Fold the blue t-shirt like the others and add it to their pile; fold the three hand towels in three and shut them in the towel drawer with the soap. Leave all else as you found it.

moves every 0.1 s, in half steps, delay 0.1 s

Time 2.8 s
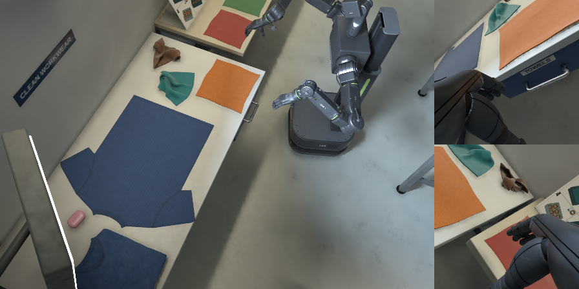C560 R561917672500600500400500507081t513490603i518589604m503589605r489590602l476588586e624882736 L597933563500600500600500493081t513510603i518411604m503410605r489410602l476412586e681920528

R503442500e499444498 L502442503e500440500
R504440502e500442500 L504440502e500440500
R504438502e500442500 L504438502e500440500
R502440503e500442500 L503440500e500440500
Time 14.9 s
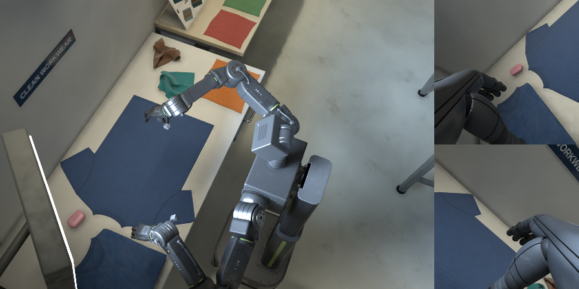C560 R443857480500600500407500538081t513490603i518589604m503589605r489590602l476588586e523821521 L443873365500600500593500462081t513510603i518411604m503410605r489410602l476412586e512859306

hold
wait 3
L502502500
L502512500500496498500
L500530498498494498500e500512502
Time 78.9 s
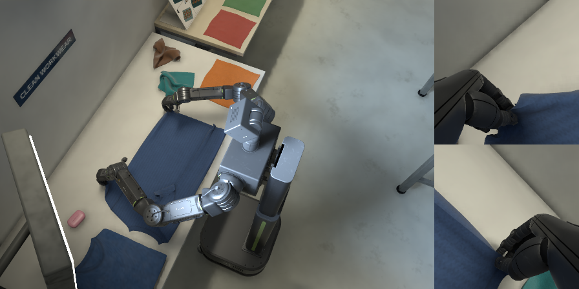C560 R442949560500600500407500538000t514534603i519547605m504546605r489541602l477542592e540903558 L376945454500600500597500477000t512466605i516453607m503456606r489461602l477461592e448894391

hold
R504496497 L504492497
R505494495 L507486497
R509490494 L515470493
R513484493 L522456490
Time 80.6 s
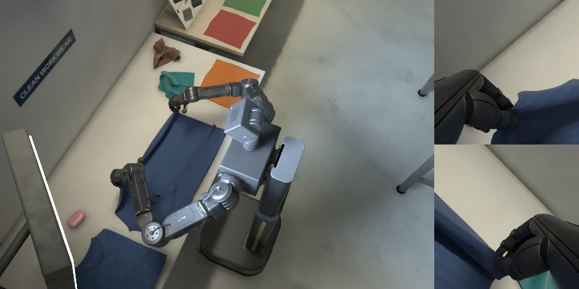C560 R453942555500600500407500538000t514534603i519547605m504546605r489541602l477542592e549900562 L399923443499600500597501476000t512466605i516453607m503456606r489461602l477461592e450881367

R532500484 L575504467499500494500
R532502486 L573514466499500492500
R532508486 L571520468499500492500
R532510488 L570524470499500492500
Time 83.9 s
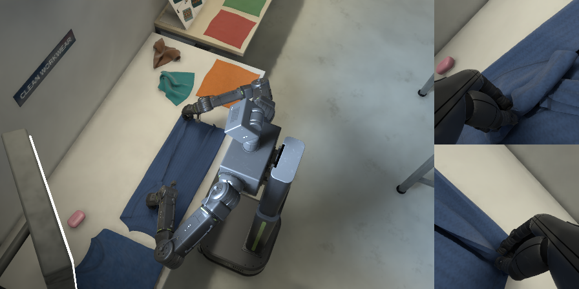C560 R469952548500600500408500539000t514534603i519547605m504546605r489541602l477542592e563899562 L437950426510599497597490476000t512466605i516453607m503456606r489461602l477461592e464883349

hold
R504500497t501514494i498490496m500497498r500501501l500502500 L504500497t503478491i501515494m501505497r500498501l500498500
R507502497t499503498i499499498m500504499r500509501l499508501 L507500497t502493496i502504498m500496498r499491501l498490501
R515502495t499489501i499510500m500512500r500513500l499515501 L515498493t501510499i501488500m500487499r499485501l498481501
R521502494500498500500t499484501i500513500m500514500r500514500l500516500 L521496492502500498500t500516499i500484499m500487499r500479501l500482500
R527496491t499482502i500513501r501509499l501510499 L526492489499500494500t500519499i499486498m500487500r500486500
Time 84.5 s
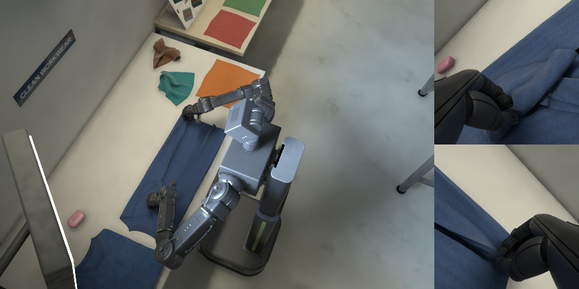C560 R470952547500600500408500538004t513533603i518549605m504550604r489548602l476550593e564899562 L438950426510599497597490476002t513466604i518451606m503452605r488454603l475451593e464883348

R528492489t499491501i500506500r500508500l501506499 L528490489499500492500t499511500i500494499r501492499l501493499
R528488489500502500500t500497500l501504499 L522486490499502492500t500504500i500499500m500497500l501496499
R527484491500504500500r500504500 L515482493499504492500
R525480491500506500500l500502500 L509480496499508494500t500499500i500501500l501499500
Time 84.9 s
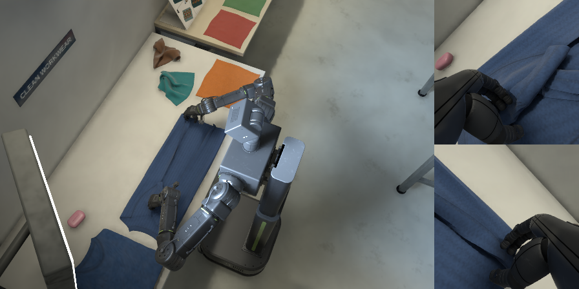C560 R474951546500600500407500538031t512517605i518561605m504561605r489559602l477561592e567897563 L442949424513599497596487476032t513483604i518439605m503439605r489439602l476438592e466882347

R523476494500506500500 L508476499499510494500
R521470494500506500500 L506474501499512496500
R519466494500508498500 L507472503499512496500
R515462493500508498500 L505470505499512496500
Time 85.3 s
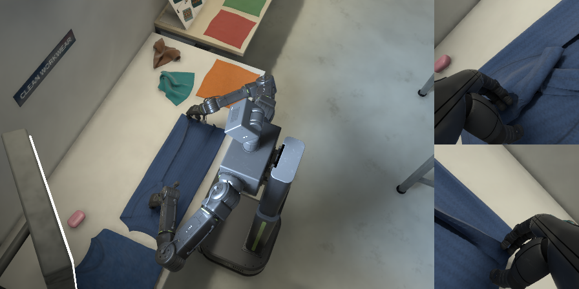C560 R478948545500600500409499541030t513518604i518561605m504561605r490561602l477563592e569894564 L444946424516599496594483472030t513482604i518439605m503439605r489439602l477437592e466880345

R513460491500508500500 L505468507499512496500
R509460492500506500500e498482509 L503468507497510496500
R507462495500506500500 L503468506498510498500
R506470497 L503476506500508498500
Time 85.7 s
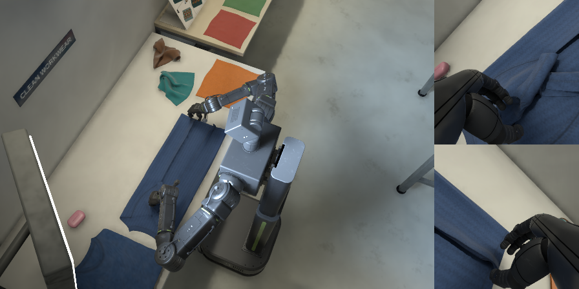C560 R480942544500600500411500545030t513518604i518561605m504561605r490561602l477563592e570892565 L444941425518598494592481466030t513482604i518439605m503439605r489439602l477437592e466878345

R504478497500504500500 L505484503
R504486497
hold
L502496500
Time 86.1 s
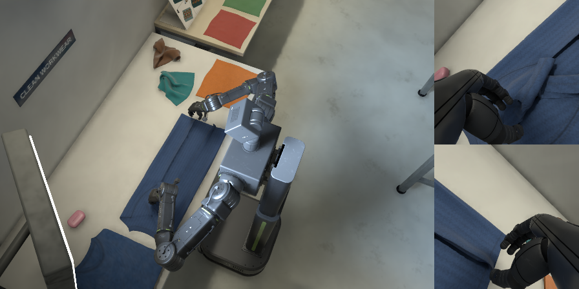C560 R480938543500600500411500547030t513518604i518561605m504561605r490561602l477563592e570890566 L444938426518598493591480463030t513482604i518439605m503439605r489439602l477437592e465877345

hold
hold
hold
B500500499
B497499490
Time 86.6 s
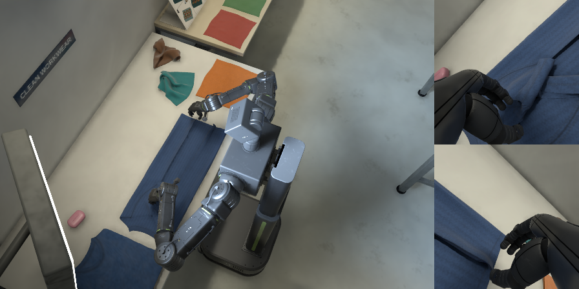C560 R480938543500600500412500547030t513518604i518561605m504561605r490561602l477563592e570890566 L444938426519598493591480463030t513482604i518439605m503439605r489439602l477437592e465876345

B491496474
B484493457
B479492444
B477492438
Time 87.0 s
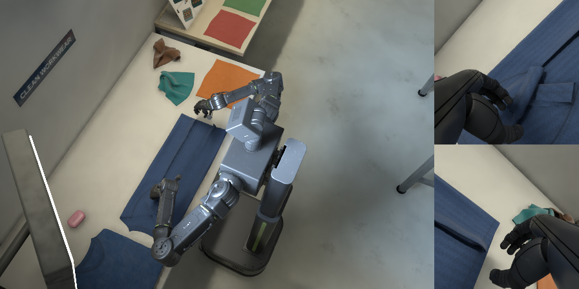C560 R491938548500600500415500553030t513518604i518561605m504561605r490561602l477563592e582890564 L447938433518598492588480456030t513482604i518439605m503439605r489439602l477437592e462876351

B478492438
B481492445
B485494458
L497502499 B491497475
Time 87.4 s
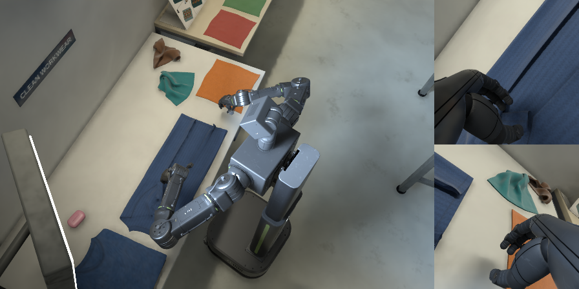C560 R522937557500600500426500567030t513518604i518561605m504561605r490561602l477563592e614890556 L458937451516598489579480442030t513482604i518439605m503439605r489439602l477437592e457876368

hold
hold
hold
hold
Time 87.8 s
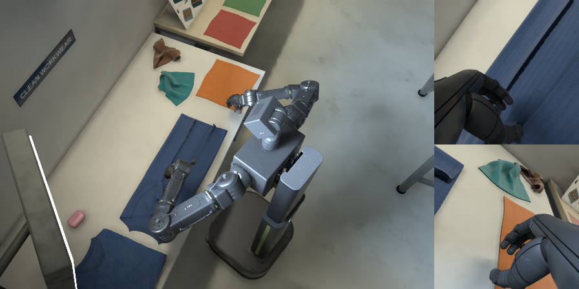C560 R529938558500600500429500570030t513518604i518561605m504561605r490561602l477563592e621890553 L460938456516598488576480438030t513482604i518439605m503439605r489439602l477437592e457877373

hold
R504498498500496500500t500497500i500503500m500503500r500503500l500503500 L502496504501502502500t500503500i500497500m500497500r500497500l500497500
R500496496500492500500t500494500i500506500m500506500r500506500l500506500 L498494510501504502500t500506500i500494500m500494500r500494500l500494500
R499496494500484500500 L493492522503510501500
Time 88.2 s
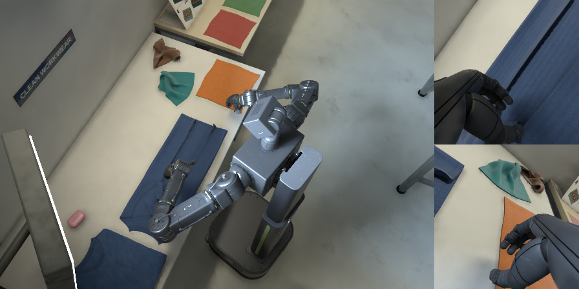C560 R529937558500600500429500570032t513517604i518561605m504561605r490562602l477564592e621890554 L460938456516598488576480438031t513483604i518439605m503439605r489438602l477436592e457877372

R499494489500476500500 L490488532504516503500
R499492485500468500500 L488484542506520503500
R497490481500462500500 L489482548507524505500
R496490479500458500500 L492482554507526505500
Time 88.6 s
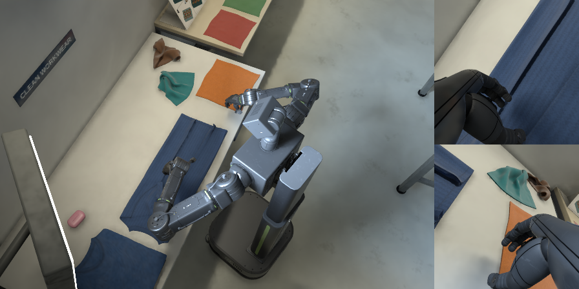C560 R528937557500600500421500562042t513512604i518566605m504567605r490567602l477569592e622887554 L459936460514598488572482432042t513488604i518434605m503433605r489433602l477431592e455877375

R496490479498456501500 L493484556507526505500
R496492479498454501500 L494486557509526504500
R496492479498454501500 L494488557510526506500
R495494478501456502500 L495490559510528506500
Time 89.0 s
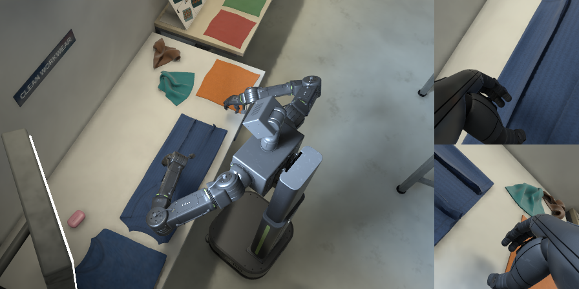C560 R527936553501600500409500542042t513512604i518566605m504567605r490567602l477569592e623883555 L457934469510599490562486422042t513488604i518434605m503433605r489433602l477431592e453879380

R492494477501456502500 L496490561508528507500
R492496475500456500500 L497492563507528505500
R492496475498456501500 L498494564507528505500
R492498477498454501500 L500496565509528504500
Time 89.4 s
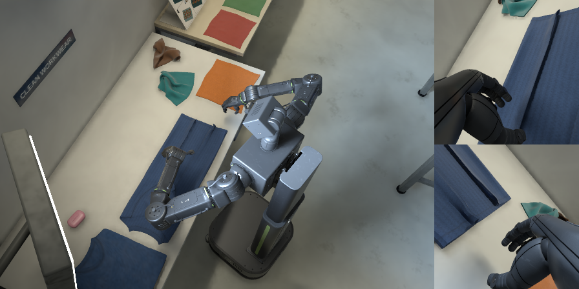C560 R526935550500600501402500518042t513512604i518566605m504567605r490567602l477569592e623881556 L456933479505600494550492414042t513488604i518434605m503433605r489433602l477431592e451881387

R492498477498456501500 L501498567510526506500
R492498477500456500500 L501498567510526506500
R493498474500456500500 L502496569508526507500e490504555
R492500475500454500500 L503498571506528503500
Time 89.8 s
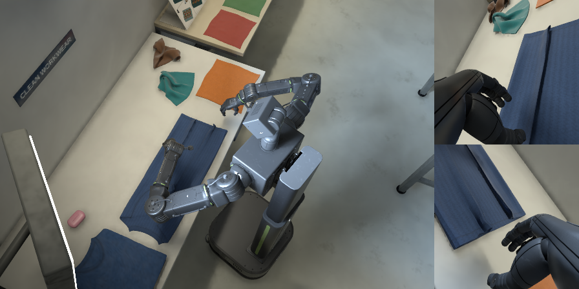C560 R525935546500600500400500494042t513512604i518567605m504567605r490567602l477569592e622881557 L456932490502600497536497407042t513488604i518434605m503433605r489433602l477431592e450883394

R492500475498454501500 L506498571505530502500
R489504474498454501500 L507502573504530503500
R489504474499456503500 L508504572503530501500
R488508472499456503500 L509506574503530501500
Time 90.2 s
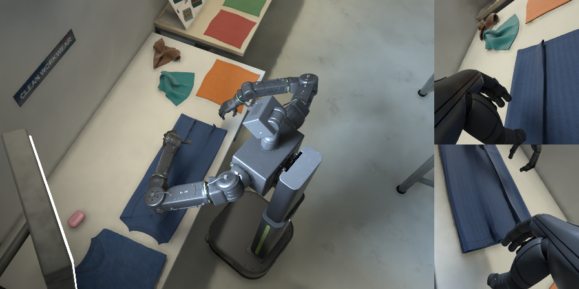C560 R523935543500600500405500469042t513512604i518567605m504567605r490567602l477569592e619883557 L456932501500600500521499402042t513488604i518434605m503433605r489433602l477431592e449883404

R486510473499456503500 L509506574503530501500
R484510474498456501500 L510508576503530501500
R483512475500456500500 L511512578503530501500
R482512473500456500500 L512516579503530501500
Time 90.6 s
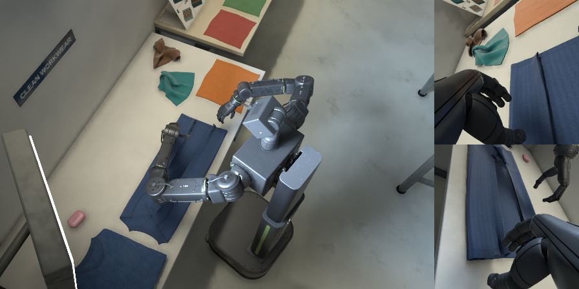C560 R521937539499600499415499447042t513512604i518567605m504567605r490567602l477569592e614887558 L457934513500600500504500400042t513488604i518434605m503433605r489433602l477431592e449884416

R481516472500456500500 L513520581503530501500
R480516474498454501500 L514524583503530501500
R481516476498456501500 L514526587503530501500
R480516474499456503500 L515526589503532501500
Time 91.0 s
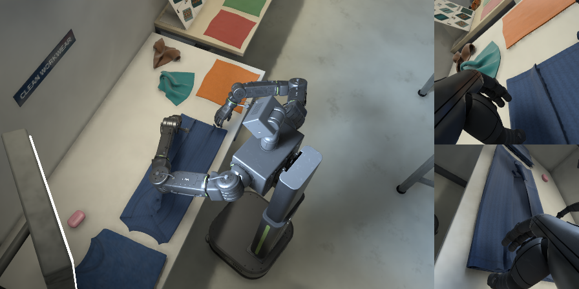C560 R518939535500600499430499428042t513512604i518567605m504567605r490567602l477569592e607893558 L459937526500600501488501401042t513488604i518434605m503433605r489433602l477431592e452885429

R480516474499456503500 L516526591503530501500
R480514474501458502500e445514502 L515524585503528501500
R483514475500462500500e447502507 L514522574503524501500
R485510481500472500500e455492510 L513516556503520501500
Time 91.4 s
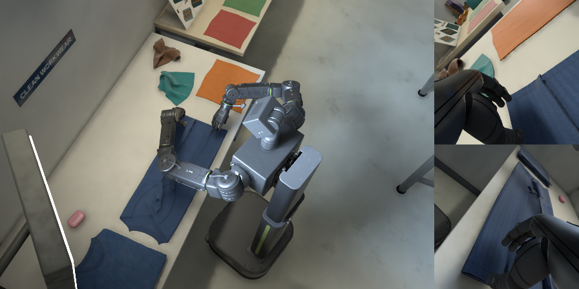C560 R515942531499600498450498414042t513512604i518567605m504567605r490567602l477569592e598897557 L461941541501600501471501404042t513488604i518434605m503433605r489433602l477431592e459887445

R490506485500480500500e468492508 L511510539503514501500
R494502489e480494506 L508504520
hold
hold
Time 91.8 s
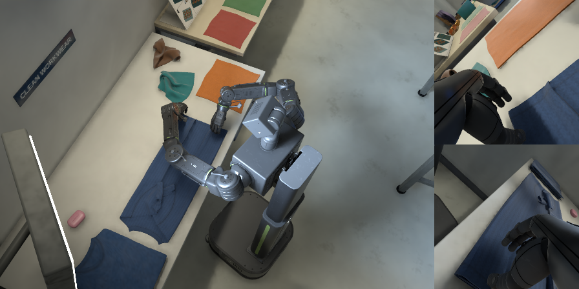C560 R513944529499600498462498408042t513512604i518567605m504567605r490567602l477569592e593895559 L463944549501600502462502407042t513488604i518434605m503433605r489433602l477431592e466887456

L502498499500500500500
L501498497
hold
hold
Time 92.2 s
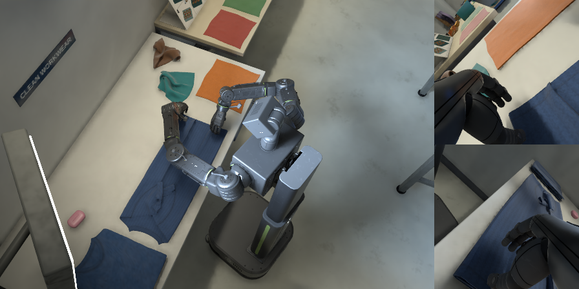C560 R513944529499600498462498407042t513512604i518567605m504567605r490567602l477569592e593895559 L463944549501600502462502408042t513488604i518434605m503433605r489433602l477431592e467887456

R501502497 L500502496
R501508497 L502508495
R503520496 L504520495
R502530495 L504528495
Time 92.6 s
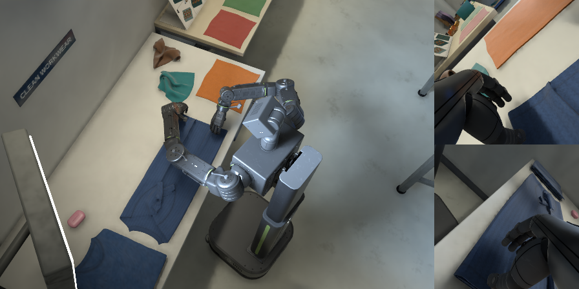C560 R513944529499600498462498407042t513512604i518567605m504567605r490567602l477569592e593895559 L463945549501600502462502407042t513488604i518434605m503433605r489433602l477431592e467888456

R503538494 L506534495
R503540494 L506536495
R503534494 L504532495
R503524494 L502522495
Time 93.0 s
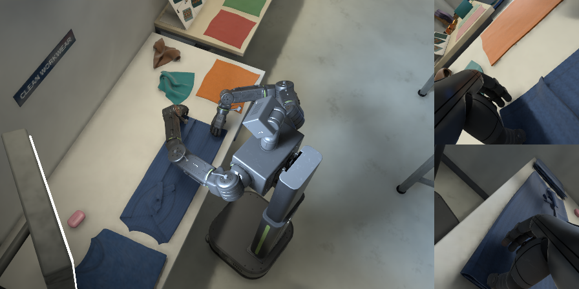C560 R513950529499600498462497407042t513512604i518567605m504567605r490567602l477569592e593898558 L464950549501600502462502408042t513488604i518434605m503433605r489433602l477431592e469890457

hold
R503506496
hold
hold
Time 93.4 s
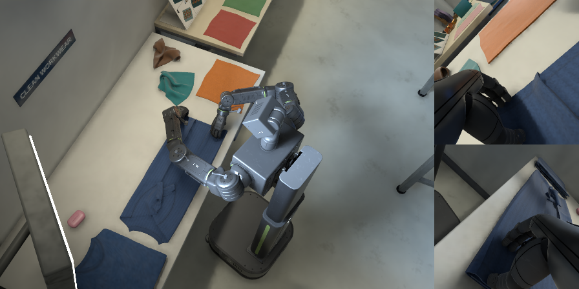C560 R514953528499600498462498407042t513512604i518567605m504567605r490567602l477569592e593899557 L464952549501600502462502407042t513488604i518434605m503433605r489433602l477431592e470891457

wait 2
R501500497 L501500497
R501502497 L501502497
R501504497 L501504497
R501504497 L501506497
R499504498 L503506496
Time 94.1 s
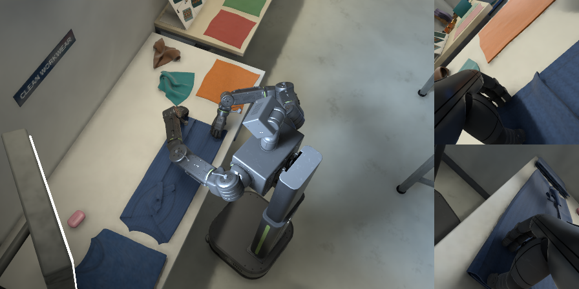C560 R514953528499600498462498407042t513512604i518567605m504567605r490567602l477569592e593899557 L464953549501600502462502408042t513488604i518434605m503433605r489433602l477431592e471891458

R501506497 L502506495
L500504496
L500504496
L501504497
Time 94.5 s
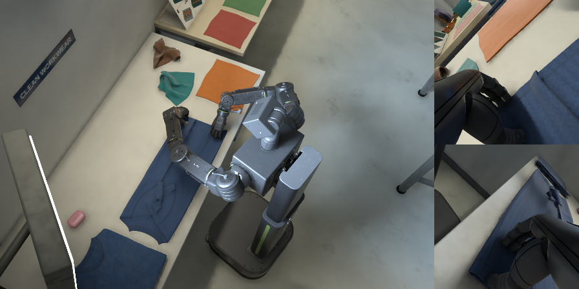C560 R514954528499600498462498407042t512512604i518567605m504567605r490567602l477569592e593899557 L464954549501600502462502407042t512488604i518433605m503433605r489433602l477431592e471892458

hold
Lm500500501
Rt501500501m500500501
R499502498 Lt500500501
hold
Rt501503500i500497500m500497500r500497500l500498500 Lt500497500i500503500m500503500r500503500l500502500
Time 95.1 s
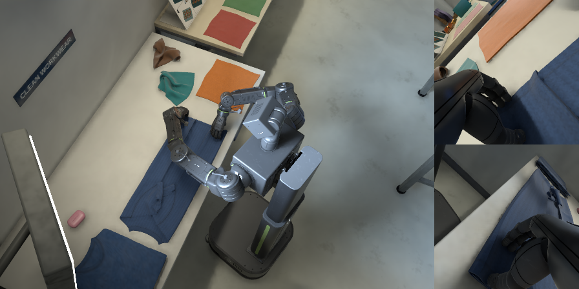C560 R514954528499600498462498407042t512512605i518567605m504566605r490567602l477569592e593899557 L464954549501600502462502407042t512488605i518433605m503434605r489433602l477431592e472892458

Rt500505500i500495500m500495500r500495500l500496500 Lt500495500i500505500m500505500r500505500l500505500
Rm500494500 Lm500505500r500505500
Rt500505500i500495500m500495500r500495500l500496500 Lt500495500i500505500m500505500r500505500l500505500
Rt500505500l500496500 Lt500495500
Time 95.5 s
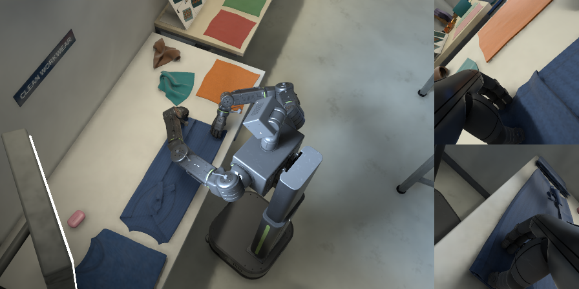C560 R514954528499600498462498407036t512514605i518562605m504562606r490563602l477565592e593899557 L464954549501600502462502407036t512486605i518438605m503438605r489438602l477436592e472892458

Rt501505499i500498500r500494500l500493500 Lt501496499i500501500m500501500r500504500l500505500
Rt501513497i500494499m500496499r500494500l500493500 Lt501487498i500505499m500503499r500505500l500506500
Rt502521495i500490498m500494498r500495500 Lt502480495i500509498m500505498
Rt502519495i500490498m500493498r500497500l500497500 Lt502479494i500511497m500506498r500503500
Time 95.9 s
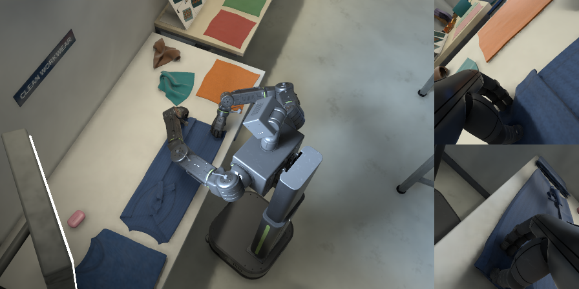C560 R514954528499600498462498407023t513522603i518557605m504558605r490556602l477557592e593899557 L464954549501600502462502407026t513480604i518441605m503441605r489443602l477442592e472892458

Rt501510497r500497500l500497500 Lt501486496i500508498m500505499r500503500l500503500
Rt500501500i500497500m500497500r500496500l500496500 Lt500496500i500504500m500503501r500503500l500503500
Rt500497502i500499500m500499501r500496500l500496500 Lt499502501i500501501m500501501r500503500l500503500
Rt500501501i499497500m500498501l500497500 Lt500498500i500504500m500503500r500503500l500503500
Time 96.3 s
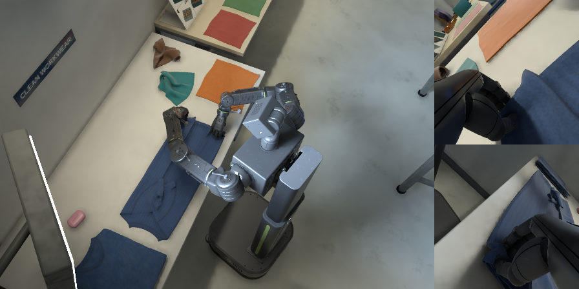C560 R514954528499600498462498407008t513532602i518552604m504553604r490552602l477553592e593899557 L464954549501600502462502407010t514469602i518447604m503446604r489447602l477446592e472892458

R501502497t501509497i499494498m500496499r500497500l500498500 Lt501490497i499508498m500505499r500503500l500503500
Rt502513495i499491497m500495498r500497500l500497500 L500504496t501488496i499509498r500503500
R501504497t501511496i500492498m500495499r500497500 Lt501488495m500505499r500503500l500502500
Rt501509497i500494498 Lt500489496i500508498r500503500l500502500
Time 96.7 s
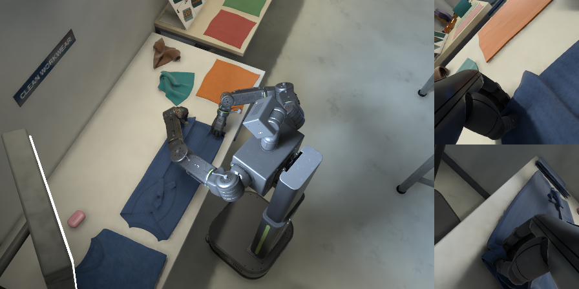C560 R514954528499600498462498407005t513533602i517550604m504550604r489549602l476550592e593899557 L464954549501600502462502408005t514467602i517449604m503449604r489450602l477449592e472892458

Rt501508498i500494499m500497500r500498500l501499500 Lt500491497l500502500
Rt501505499i500495499r500497500l501498500 Lt500493498i500507498r500502500l500502500
Rt500502500i500497500m500498500 Lt499496499i500506499m501502500r500502500l500502500
Rt500501500r500497499l500498500 Lt499499500i500504499
Rt500500501i500499500 Lt499501501i500503500
Rt500499501m500499500 Lt499502501r500501500l500501500
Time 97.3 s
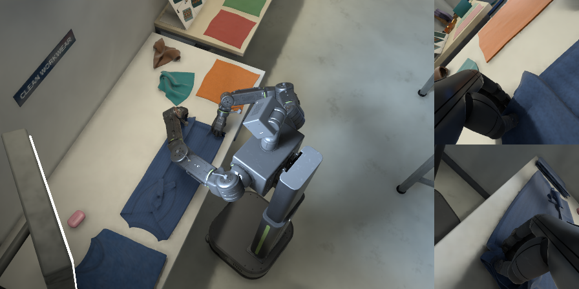C560 R514954528499600498462498407006t513531603i517549605m504549605r489546602l477546592e593899557 L464954549501600502462503407006t514468603i517449605m504451604r489454602l477452592e472892458

Rr500498500l500499500 Lt499502501i500502500m500501501
Rr500497500 Lr500501500l500501500
Rt500499500 Lr500501500l500501500
Rl500499500 Lt499501500r500502500l500501500
Rt500499500 Ll500501500
hold
Rt500502500i500498500m500498500 L500504496t499497500i500503499m500501500
Rt501508497i500495498m500497499 Lt500491498i500506498m500503499
Rt502515494i500491497m500495498 Lt501484494i500510496m500505498
Rt502518493i500490496m500494498 Lt501482493i500512496m500506498l500501500
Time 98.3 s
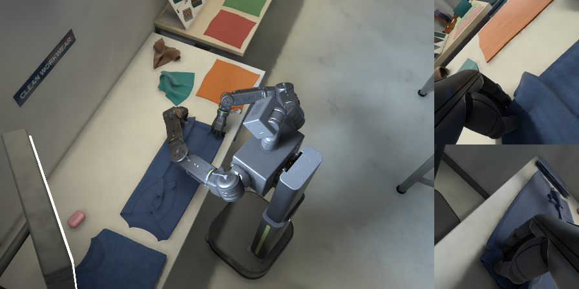C560 R514954528499600498462498407006t513530604i517549605m503548605r489545603l477545592e593899557 L464954549501600502462503407006t514469604i517450605m504452605r489456602l477454592e472892458

hold
Lt501483493
Rt502517493i499489496l500499500 Lr500501500l500501500
Rr501498499 Lt501482492m500506497
Li499512495
Rm501494498 Lr500501500
hold
Li499512496
Rt502518493
R502502499m500494497 L500502496
R501496497r500497500 L497496495l500501500
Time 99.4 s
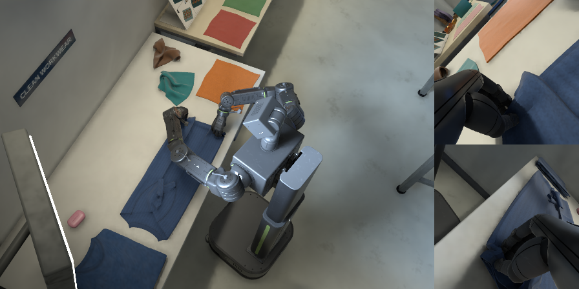C560 R514954528499600498462498407004t513532603i518549605m504547605r490545603l477544592e593899557 L464954549501600502462503407003t514468603i518451606m503453605r489457603l476456592e472892458

R499484494i499488496 L495484491t501482493r500501499
R495468487502500499500r500497499l500499500 L493468486
R492450480 L493450481t501483493
R488434472504500498500 L492434475t501484494i499511496m500506498r500502500
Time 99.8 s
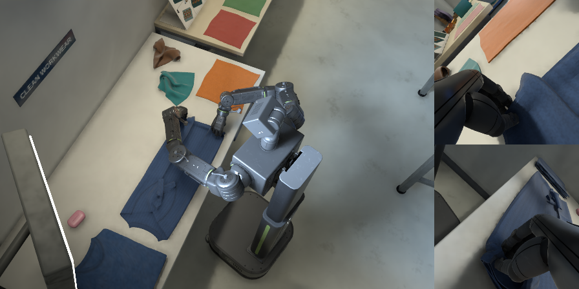C560 R513951527499600498462498407003t513533603i517549606m504547605r489543603l477544592e593899557 L463951548501600502462502408003t514467604i518452606m503453605r489457602l476457592e470892457

R488426468t501515494i500488496e478468518 L488424468t500486494i499510496
R489420465i500489496m500494498e477462521 L487416462504500498500t500487495m500505498
R490418463t501514495r500498500e474460520 L486412460505500497500t500488496i499509497l500501500
R486418460t501513495i499490496l500499500e468458521 L485414458505500497500t500490496i499508497m501504498
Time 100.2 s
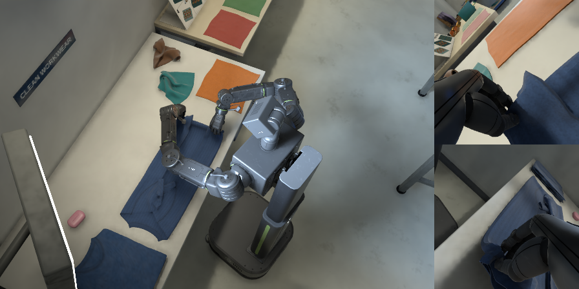C560 R511940523500600500462500407003t513533603i518549606m503547606r489542602l477543592e590895559 L461940544501600503462503407003t514468604i518452605m503453605r489458603l476457592e463888450

R482418457t501511496i499491497e462460518 L482416457505500497500t500490497i499507498m501504499
R479422455t501510497i500492497m500495498e455468512 L481420456507500496500t500491497
R478424453t500508498i500493498e452464512 L480422454507500496500
R479428450t500507498i500494498m500497499e449462511 L479426450507500496500t500492498i500506498
